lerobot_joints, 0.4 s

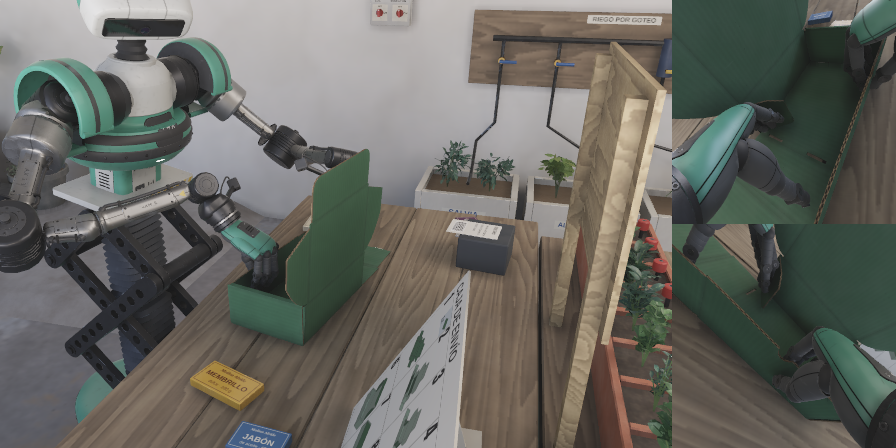R joints 41 54 -55 128 28 -73 55, 445 -134 824, 1 0 -100, 98 18 1, 0, tips 16 40 124, 21 52 126, 6 50 125, -12 46 121, -28 48 110. L joints 46 28 -43 93 63 -66 2, 519 24 825, -21 -23 -95, -74 68 0, 96, tips 15 12 123, 22 -106 124, 4 -106 125, -13 -107 122, -28 -104 102. Torso joints 231. Base. Camera 1022 -994 1406, -39 82 -41, 90 43 0
{"right_j1.pos": 41.2, "right_j2.pos": 54.5, "right_j3.pos": -55.1, "right_j4.pos": 128.2, "right_j5.pos": 27.7, "right_j6.pos": -73.5, "right_j7.pos": 54.6, "right_grip.pos": 0, "right_thumb_x.pos": 16.3, "right_thumb_y.pos": 39.5, "right_thumb_z.pos": 124.0, "right_index_x.pos": 21.0, "right_index_y.pos": 52.3, "right_index_z.pos": 125.8, "right_middle_x.pos": 6.3, "right_middle_y.pos": 49.6, "right_middle_z.pos": 125.0, "right_ring_x.pos": -12.0, "right_ring_y.pos": 46.1, "right_ring_z.pos": 121.1, "right_little_x.pos": -28.0, "right_little_y.pos": 48.4, "right_little_z.pos": 109.6, "left_j1.pos": 45.9, "left_j2.pos": 28.2, "left_j3.pos": -43.1, "left_j4.pos": 93.0, "left_j5.pos": 62.7, "left_j6.pos": -66.3, "left_j7.pos": 1.7, "left_grip.pos": 100, "left_thumb_x.pos": 15.0, "left_thumb_y.pos": 12.3, "left_thumb_z.pos": 122.8, "left_index_x.pos": 21.6, "left_index_y.pos": -105.8, "left_index_z.pos": 124.2, "left_middle_x.pos": 3.9, "left_middle_y.pos": -105.5, "left_middle_z.pos": 125.0, "left_ring_x.pos": -12.7, "left_ring_y.pos": -106.5, "left_ring_z.pos": 121.8, "left_little_x.pos": -28.2, "left_little_y.pos": -104.3, "left_little_z.pos": 102.3, "t1.pos": 231.1, "forward.pos": 0.0, "left.pos": 0.0, "turn_left.pos": 0.0}

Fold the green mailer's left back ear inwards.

{"right_j1.pos": 41.1, "right_j2.pos": 54.3, "right_j3.pos": -55.4, "right_j4.pos": 127.8, "right_j5.pos": 27.5, "right_j6.pos": -73.4, "right_j7.pos": 54.6, "right_grip.pos": 0, "right_thumb_x.pos": 18.1, "right_thumb_y.pos": 73.4, "right_thumb_z.pos": 106.0, "right_index_x.pos": 19.4, "right_index_y.pos": 30.6, "right_index_z.pos": 115.0, "right_middle_x.pos": 5.1, "right_middle_y.pos": 39.3, "right_middle_z.pos": 119.4, "right_ring_x.pos": -11.7, "right_ring_y.pos": 42.0, "right_ring_z.pos": 119.3, "right_little_x.pos": -27.9, "right_little_y.pos": 48.4, "right_little_z.pos": 109.5, "left_j1.pos": 45.4, "left_j2.pos": 29.3, "left_j3.pos": -42.5, "left_j4.pos": 93.4, "left_j5.pos": 63.6, "left_j6.pos": -66.4, "left_j7.pos": 0.9, "left_grip.pos": 92, "left_thumb_x.pos": 15.0, "left_thumb_y.pos": -0.2, "left_thumb_z.pos": 124.8, "left_index_x.pos": 20.6, "left_index_y.pos": -98.8, "left_index_z.pos": 125.2, "left_middle_x.pos": 4.1, "left_middle_y.pos": -99.4, "left_middle_z.pos": 125.4, "left_ring_x.pos": -12.7, "left_ring_y.pos": -99.5, "left_ring_z.pos": 121.8, "left_little_x.pos": -28.1, "left_little_y.pos": -99.3, "left_little_z.pos": 105.3, "t1.pos": 230.9, "forward.pos": 0.0, "left.pos": 0.0, "turn_left.pos": 0.0}
